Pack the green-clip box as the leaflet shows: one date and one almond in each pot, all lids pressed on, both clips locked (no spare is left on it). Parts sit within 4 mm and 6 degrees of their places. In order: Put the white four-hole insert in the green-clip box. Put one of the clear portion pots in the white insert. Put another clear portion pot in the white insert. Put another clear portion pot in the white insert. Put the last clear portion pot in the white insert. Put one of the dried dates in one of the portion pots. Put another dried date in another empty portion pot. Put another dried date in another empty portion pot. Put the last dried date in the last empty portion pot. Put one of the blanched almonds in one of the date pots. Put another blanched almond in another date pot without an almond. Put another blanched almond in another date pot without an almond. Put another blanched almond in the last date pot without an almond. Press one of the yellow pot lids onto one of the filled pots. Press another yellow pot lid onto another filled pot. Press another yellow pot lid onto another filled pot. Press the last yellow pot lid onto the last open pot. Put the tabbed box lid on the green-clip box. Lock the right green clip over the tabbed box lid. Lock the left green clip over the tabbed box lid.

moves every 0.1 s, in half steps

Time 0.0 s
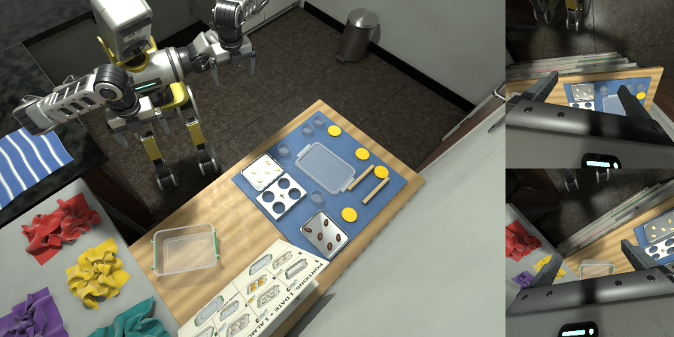C563 R422663355500600500592500540110e357641357 L482663414500600500592500540110e499636479

hold
R500496500 L500496500
R500482500e500482500 L500482500e500482500
R500466500e500464500 L500466500e500464500
R500452500e500454500 L500452500e500454500
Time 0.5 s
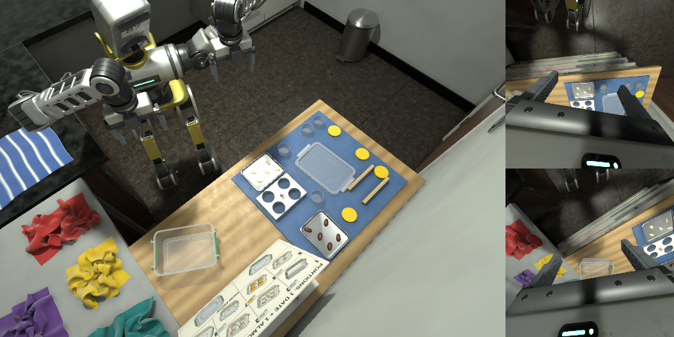C563 R422658355500600500592500540110e357637357 L482658414500600500592500540110e499632479

R500446500e503452504 L500446500e498452498
R500448500e503454504 L500448500e498452498
R500456500e500456500 L500456500e498456500
R500458500e500458500 L500458500e500458500
R500460500e500460500 L500460500e500460500
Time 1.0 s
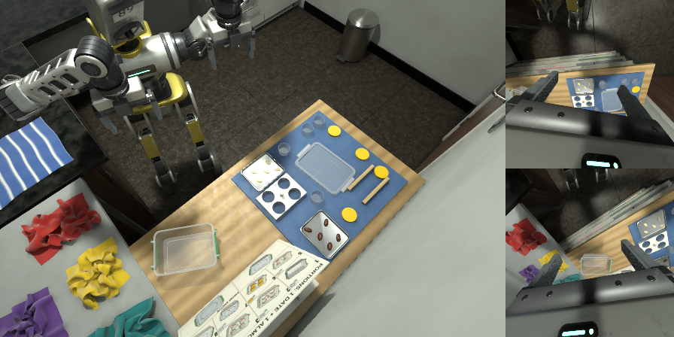C563 R422645355500600500592500540110e358625357 L483645414500600500592500540110e498620479

R500464500e500462498 L500464500e502462502
R500474500e495466495 L500474500e505466503
hold
hold
hold
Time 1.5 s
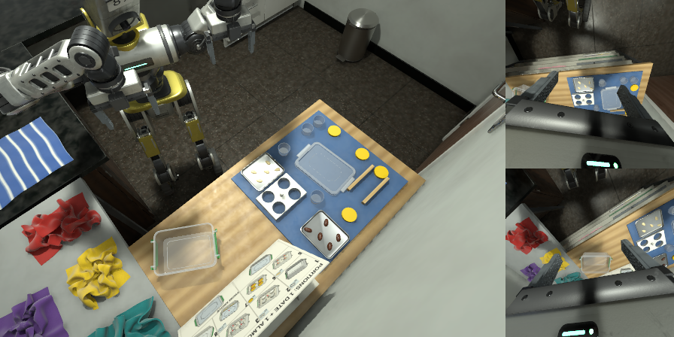C563 R422641355500600500592500540110e357619357 L483641414500600500592500540110e499613479

hold
hold
hold
L502500500500498500500
L504500501500494500500
L509500504498490500500
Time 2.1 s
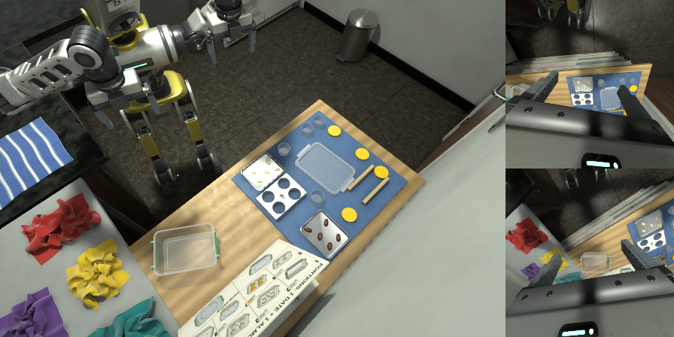C563 R422641355500600500592500540110e357619357 L483641414500600500590500543110e499613479

L511500506498486500500
L516502509496480501500e499504516
L520504510496474503500
L523504512496470503500e498510523
L527506513496466503500
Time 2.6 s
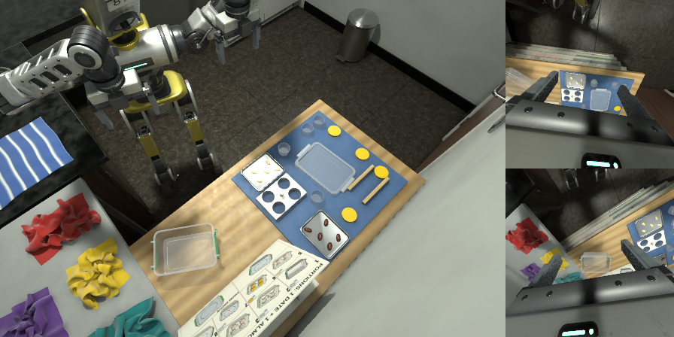C563 R422641355500600500592500540110e357619357 L488642417499600496579503562110e499615484

L529508515495460505500e499516529
L534510518493456505500
L534514520495454507500e500520533
L536516519496452509500
L536518519496448509500e500526533
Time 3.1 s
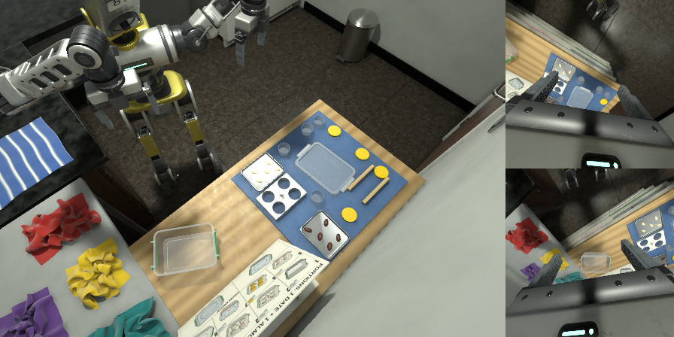C563 R422641355500600500592500540110e357619357 L497645422494599490546512588110e500621492

L536524519494446511500e502530532
L536528519494444513500
L534532520497442517500e505540527
L532536516500442518500
L531540512500442518500
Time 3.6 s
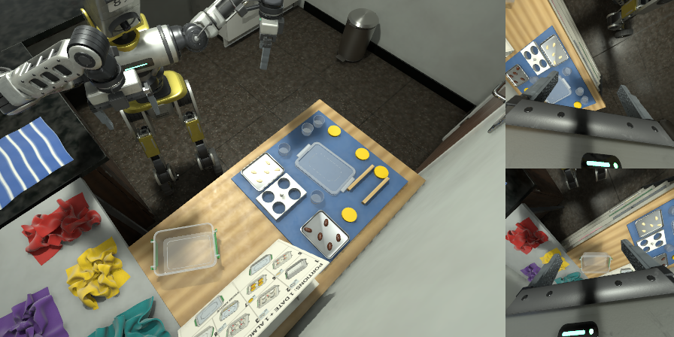C563 R422641355500600500592500540110e357619357 L507654426487598482493517598110e501631499

L528544509500442520500e510546518
L524546506502442522500e513550514
L518548499505444524500e514548508
L515552493507446525500e515548501
L510552488507446525500e516548497
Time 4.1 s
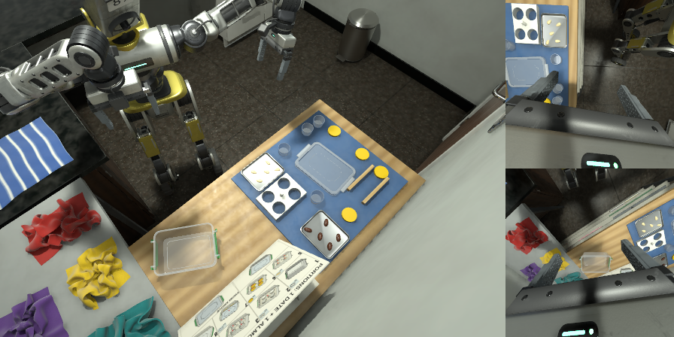C563 R422641355500600500592500540110e357619357 L512667426477594476442507581110e504644502

L507552482511448524500e517546491
L502552477513450524500e517542484
L497550472514452522500e519542480
L492546469516454519500e520536478
L490544467518456519500e519530474
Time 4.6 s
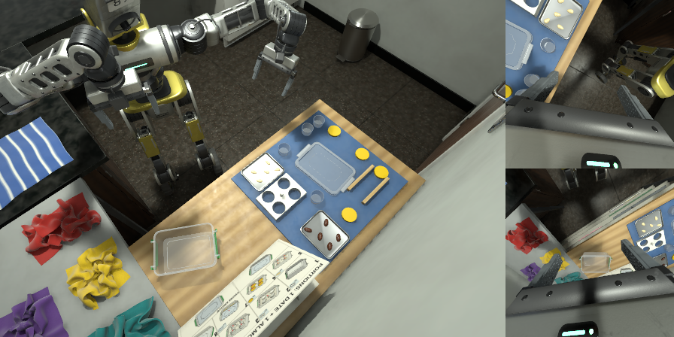C563 R422641355500600500592500540110e357619357 L511680419469592475413484547110e509655498

L489542465520456517500
Re500500500 L487540466521458514500e516520468
L485536464520460510500
L485530464520460506500
L486530468522460506500
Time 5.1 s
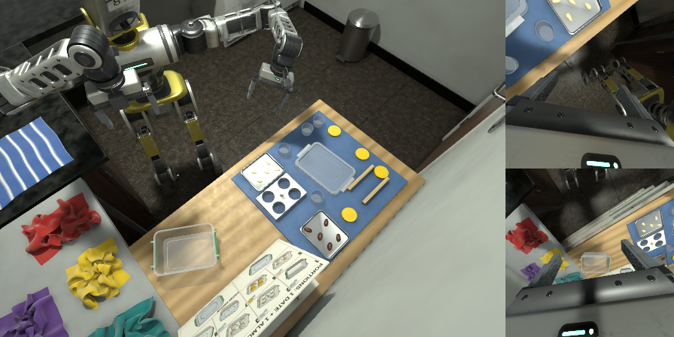C563 R422641355500600500592500540110e357619357 L508690410468593481405469507110e513659490

L488524472521462504500
L491522473520462500500e512500467
Re500498500 L491520477522462496500e508488470
L494516481519464494500
Re500500502 L499514482521460492500e507474474
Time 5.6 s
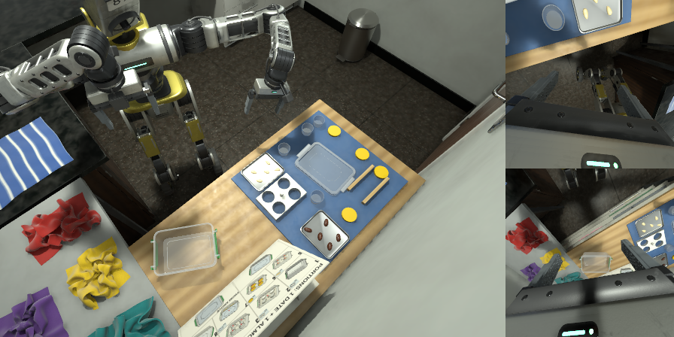C563 R422641355500600500592500540110e357618357 L506695404475596488409472470110e516658482

L503512485518460490500
L506510491515462491500e500476482
L507510493515466491500
L509506494512468489500e501476485
L510506498510470490500
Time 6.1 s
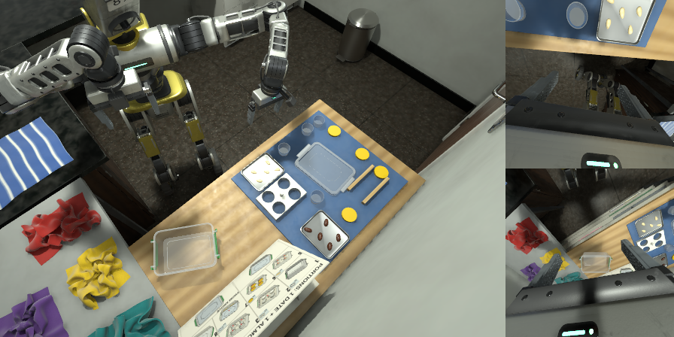C563 R422641355500600500592500540110e357618357 L507697402486599495422486439110e517652476

L512504500508472488500e497476494
L513504502508474490500
L515498501506476491500e497478496
L513500504504478491500
L511500504502480491500e498484498
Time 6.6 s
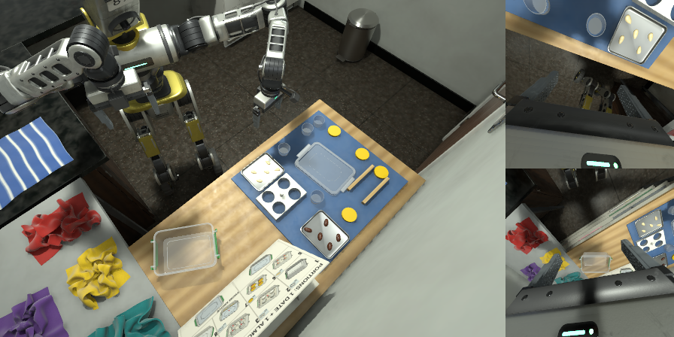C563 R422641355500600500592500540110e357618357 L511698402496600498437496422110e516647475

L509502502503484493500
L509498502503488493500
L507500503503492495500e498490498
L504500501502494498500
hold
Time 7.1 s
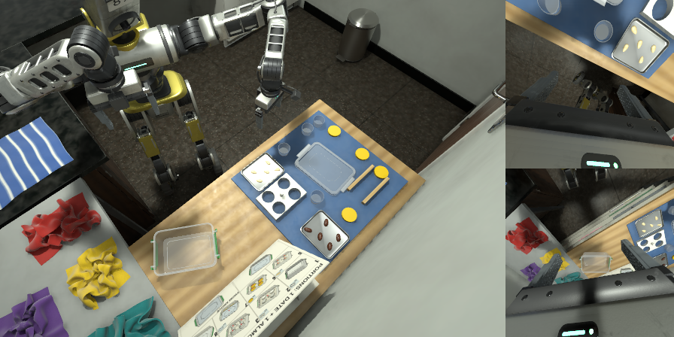C563 R422641355500600500592500540110e357618357 L512698403500600500444500417110e516644475

hold
hold
B501500502
B503500511
B506500524
L502500502 B509500538
